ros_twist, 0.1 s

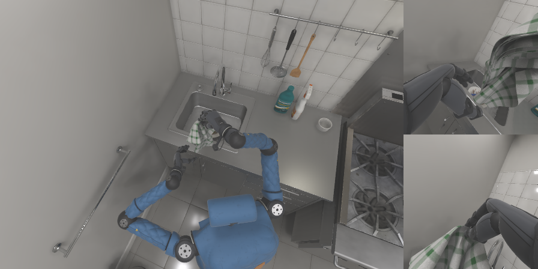R 568 -50 637, 61 34 -72, 77 0 64, 0, tips 16 36 124, 24 53 126, 6 53 126, -13 48 121. L 536 42 396, 22 -86 -47, -97 -24 0, 64, tips 17 -7 124, 27 -86 125, 6 -87 125, -16 -87 121. Camera 60 135 1491, 45 -16 -88, -39 -92 -4

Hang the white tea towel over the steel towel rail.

right_twist: {linear: {x: 0.000, y: 0.000, z: 0.000}, angular: {x: 0.00, y: 0.00, z: 0.00}}
right_gripper: {position: 0.000}
right_thumb: {thumb_x: 0.000, thumb_y: 0.000, thumb_z: 0.000}
right_index: {index_x: 0.000, index_y: 0.000, index_z: 0.000}
right_middle: {middle_x: 0.000, middle_y: 0.000, middle_z: 0.000}
right_ring: {ring_x: 0.000, ring_y: 0.000, ring_z: 0.000}
left_twist: {linear: {x: 0.030, y: -0.121, z: -0.037}, angular: {x: 0.00, y: 0.00, z: 0.00}}
left_gripper: {position: 0.064}
left_thumb: {thumb_x: 0.000, thumb_y: 0.000, thumb_z: 0.000}
left_index: {index_x: 0.000, index_y: 0.000, index_z: 0.000}
left_middle: {middle_x: 0.000, middle_y: 0.000, middle_z: 0.000}
left_ring: {ring_x: 0.000, ring_y: 0.000, ring_z: 0.000}
